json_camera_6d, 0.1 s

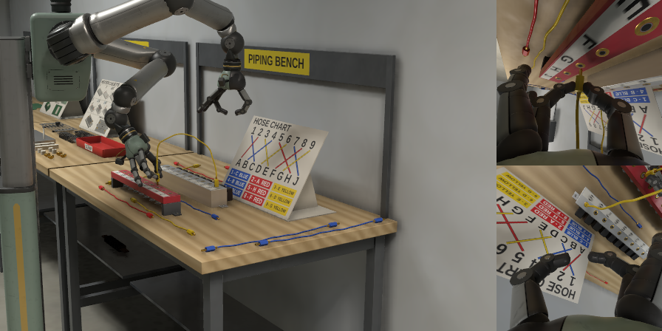R -56 -167 2286, -2 98 22, -96 -8 27, 24, tips 0 -22 129, 23 103 129, 0 20 131, -23 103 129. L -301 30 2275, 59 80 -12, 40 -16 90, 6, tips 0 13 144, 23 -79 145, 0 -11 145, -23 -79 145. Base. Camera 608, 0 -98 -21
{"right": {"position": [-0.056, -0.167, 2.286], "rotation": [-0.286, 0.202, -0.937, -0.958, -0.084, 0.274], "gripper": 0.024, "thumb": [0.000, -0.022, 0.129], "index": [0.023, 0.103, 0.129], "middle": [0.000, 0.020, 0.131], "ring": [-0.023, 0.103, 0.129]}, "left": {"position": [-0.301, 0.030, 2.275], "rotation": [-0.700, 0.584, 0.412, 0.398, -0.160, 0.903], "gripper": 0.006, "thumb": [0.000, 0.013, 0.144], "index": [0.023, -0.079, 0.145], "middle": [0.000, -0.011, 0.145], "ring": [-0.023, -0.079, 0.145]}, "base": [0.000, 0.000, 0.000]}

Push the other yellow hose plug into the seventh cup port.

{"right": {"position": [-0.056, -0.167, 2.286], "rotation": [-0.286, 0.202, -0.937, -0.958, -0.083, 0.274], "gripper": 0.024, "thumb": [0.000, -0.021, 0.129], "index": [0.023, 0.103, 0.129], "middle": [0.000, 0.019, 0.131], "ring": [-0.023, 0.103, 0.129]}, "left": {"position": [-0.301, 0.033, 2.274], "rotation": [-0.705, 0.579, 0.410, 0.397, -0.158, 0.904], "gripper": 0.000, "thumb": [0.000, -0.010, 0.130], "index": [0.023, -0.079, 0.144], "middle": [0.000, 0.024, 0.123], "ring": [-0.023, -0.079, 0.144]}, "base": [0.000, 0.000, 0.000]}
